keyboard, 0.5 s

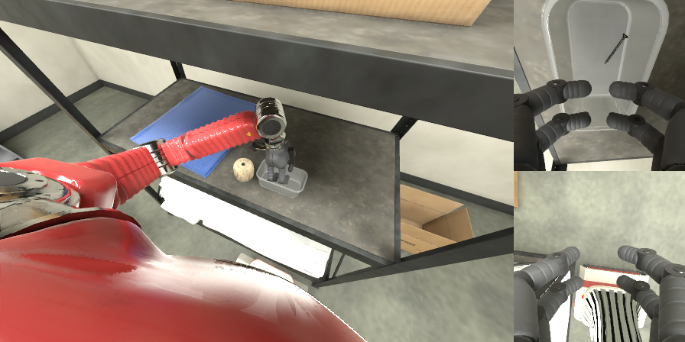R 517 561 -176, 19 98 -3, -27 2 -96, 39, tips 18 -28 147, 18 27 146, -18 27 146, -18 -27 146. L 92 499 345, 26 97 -1, 39 -9 92, 16, tips 18 16 131, 18 -15 131, -18 -16 131, -18 16 131. Head 25 54. Camera 1436, 0 81 58, 100 0 0

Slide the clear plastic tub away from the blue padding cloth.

R> x1 L> a4 r4 w1 i2 e3 z2 index 0 -1 0 middle 0 -1 -1 ring 0 2 -1
